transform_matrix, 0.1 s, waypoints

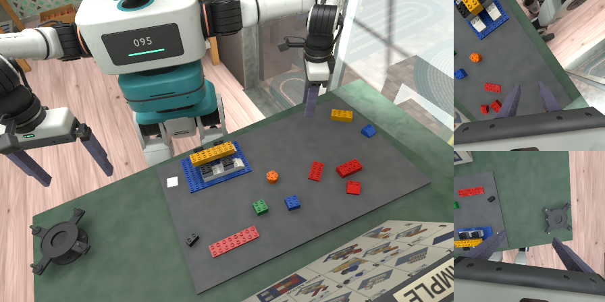R 495 -155 237, 0 0 -100, 0 -100 0, 128. L 287 433 123, 0 -2 -100, -98 20 -1, 48. Base. Camera 895 177 718, -64 0 -77, 13 99 -10
right matrix: 1.000 -0.001 0.000 0.495 -0.001 -1.000 0.002 -0.155 0.000 -0.002 -1.000 0.237; gripper: 0.128
left matrix: -0.202 -0.979 0.002 0.287 -0.979 0.202 -0.015 0.433 0.015 -0.005 -1.000 0.123; gripper: 0.048
base: 0.000 0.000 0.000

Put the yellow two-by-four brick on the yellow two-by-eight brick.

right matrix: 1.000 -0.001 0.001 0.495 -0.001 -1.000 0.001 -0.154 0.001 -0.001 -1.000 0.237
left matrix: -0.384 -0.923 0.005 0.255 -0.923 0.384 -0.001 0.562 0.000 -0.005 -1.000 0.064
base: 0.000 0.000 -0.001
